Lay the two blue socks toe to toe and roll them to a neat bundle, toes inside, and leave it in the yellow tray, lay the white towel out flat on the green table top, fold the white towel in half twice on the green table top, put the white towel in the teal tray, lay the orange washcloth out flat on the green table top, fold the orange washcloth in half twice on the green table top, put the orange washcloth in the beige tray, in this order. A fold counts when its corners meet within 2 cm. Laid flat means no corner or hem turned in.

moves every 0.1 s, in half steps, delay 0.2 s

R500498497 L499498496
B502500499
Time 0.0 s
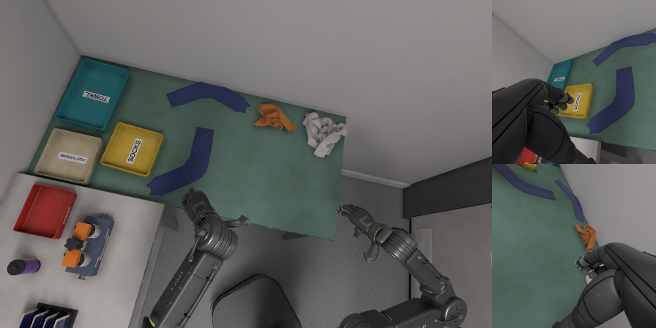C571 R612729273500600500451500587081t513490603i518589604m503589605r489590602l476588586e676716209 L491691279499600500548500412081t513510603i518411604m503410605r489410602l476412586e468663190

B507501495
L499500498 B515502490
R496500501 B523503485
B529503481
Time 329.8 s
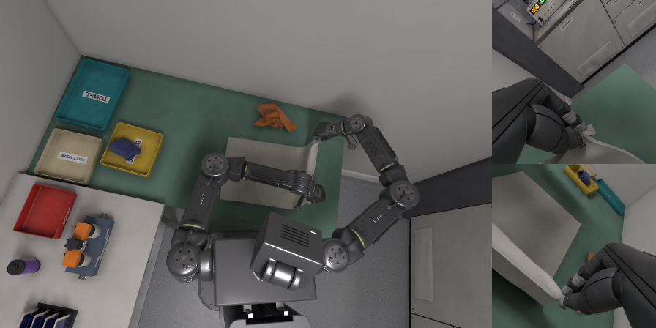C571 R604761363501600500401501516000t512531606i516543606m504542607r490538602l477540592e646706292 L592762298501600501401501511000t508470605i517459605m501457607r489462602l477460592e495723315

R384460510503500492500 L400466507498502491500
R384466510503500492500 L402470508498502491500
R389474511503500492500 L404476508498500491500
R391488512505500488500e436474555 L406490507497500487500
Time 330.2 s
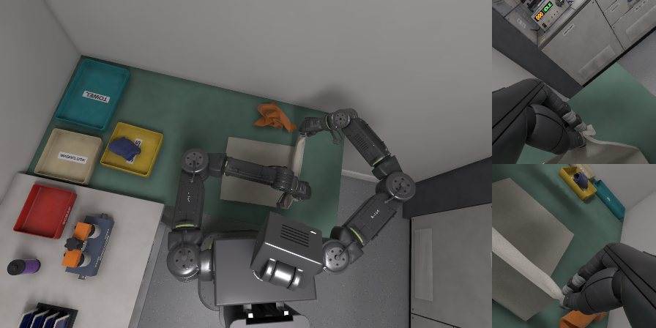C571 R586754365505600501401504516000t512531606i516543606m504542607r490538602l477540592e641701298 L577757300506600500401505512000t508470605i517459605m501457607r489462602l477460592e478722317

R391500512507502484500 L407504506498500483500
R394516512507502481500 L410518506497500481500
R397530509509502479500 L413528506497500479500
R402540508509502479500e413488549 L416536506497500479500
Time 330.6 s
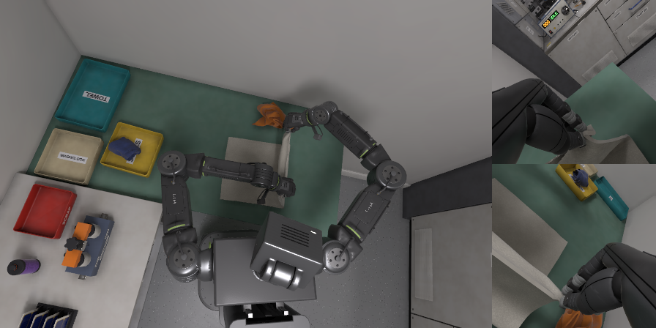C571 R569752368511599503402511517000t512531606i516543606m504542607r490538602l477540592e632697306 L562755302513599499402513512000t508470605i517459605m501457607r489462602l477460592e461724314

R405548506509502479500 L417542505496500477500
R406554507510502478500 L419548507496500477500
R406562507509502477500 L419554507496500474500
R407574506510502475500 L420562505496500471500
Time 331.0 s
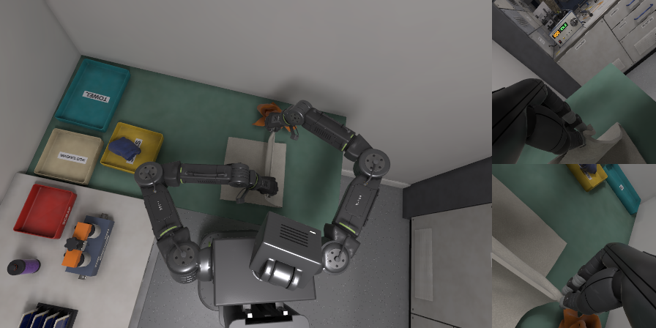C571 R554758370523597506404521518000t512531606i516543606m504542607r490538602l477540592e619695314 L549760303525597498404525512000t508470605i517459605m501457607r489462602l477460592e443731305

R407584506510504475500 L422570504496500471500
R412582505512504477500e377528526 L426572503496500471500
R419578504512504477500 L430572505498500473500
R429566503510504478500 L440566504498498473500
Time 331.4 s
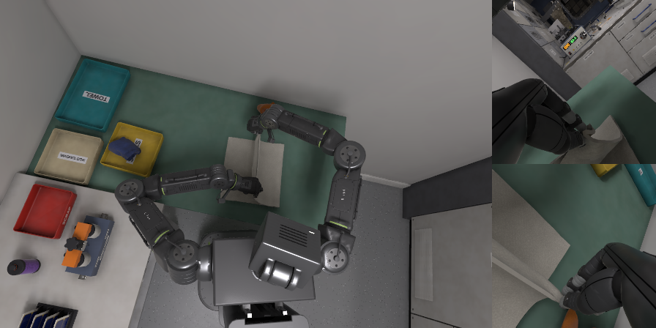C571 R539769372536593510408533521000t512531606i516543606m504542607r490538602l477540592e601698321 L537769305539592495409540512000t508469605i517459605m501456607r489462602l477460592e428737291

R436560502511504480500e402550505 L447560503498498473500
R443552501510504481500 L456554504498500476500
R448548500510504481500e414558492 L460548503498500476500
R453542501510504481500 L466544503498500476500e503534458
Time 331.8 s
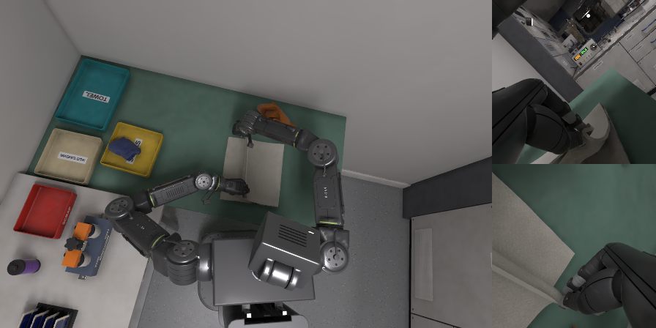C571 R528781373548587513414544525000t512531606i516543606m504542607r490538602l477540592e583703323 L527779306553585494416553510000t508469605i517459605m501456607r489462602l477460592e422744277

R459538501508504482500e425558483 L472538501498500476500
R472524501507502486500 L482526500
L493514498499500490500
hold
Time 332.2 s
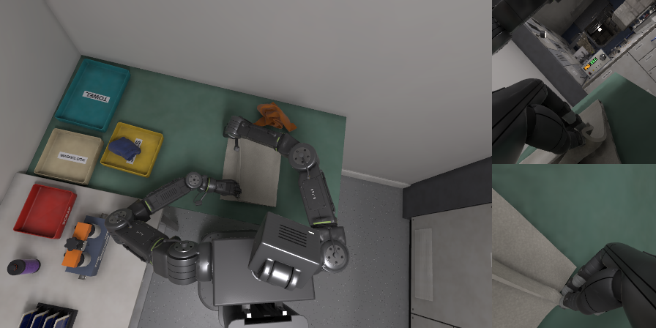C571 R520788373557581515419551529000t512531606i516543606m504542607r490538602l477540592e570711322 L521786307564577492424564509000t508469605i517459605m501456607r489462602l477460592e421749269

L503500497
hold
hold
R496500495 L496500498
